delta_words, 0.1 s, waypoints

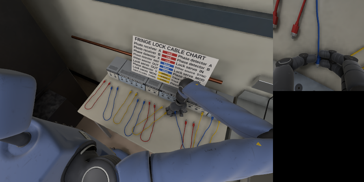R 227 1000 431, 0 100 0, -100 0 -2, 5, tips 0 -16 158, 15 10 160, -15 14 159. Base. Camera 1001, -6 84 54, 100 7 0

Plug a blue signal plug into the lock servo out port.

R right 0 tipaway 0 close 5t500515491i500488493m500488493 B500500500
